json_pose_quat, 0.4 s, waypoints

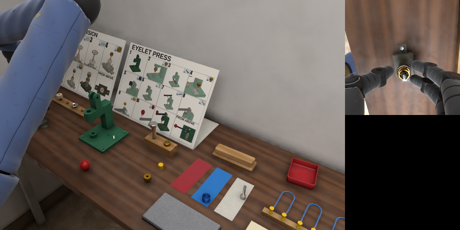R 534 307 59, 0 0 -100, 99 -14 0, 32, tips 0 -28 176, 15 26 178, -15 26 178. Base. Camera 103 -750 763, 63 51 -58, 63 -78 0
{"arm": {"position": [0.534, 0.307, 0.059], "rotation": [0.002, -0.755, -0.656, 0.000], "gripper": 0.032, "thumb": [0.000, -0.028, 0.176], "index": [0.015, 0.026, 0.178], "middle": [-0.015, 0.026, 0.178]}, "base": [0.000, 0.000, 0.000]}

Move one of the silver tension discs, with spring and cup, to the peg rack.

{"arm": {"position": [0.534, 0.307, 0.057], "gripper": 0.024, "thumb": [0.000, -0.023, 0.176], "index": [0.015, 0.022, 0.178], "middle": [-0.015, 0.022, 0.178]}}
